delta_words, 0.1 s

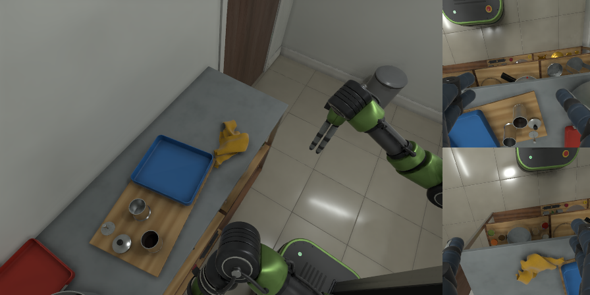R 375 685 483, 0 100 0, -59 0 -81, 126, tips 0 -75 146, 12 74 147, -12 74 147. L -3 685 26, 0 100 0, -72 0 -69, 99, tips 0 59 146, 12 -58 147, -12 -58 147. Base. Camera 978, 3 85 52, 100 -4 0

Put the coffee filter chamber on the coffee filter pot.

R right 1 up 1 near 1 L right 1 up 1 near 1 open 1t500500500i500500500m500500500 B508500500
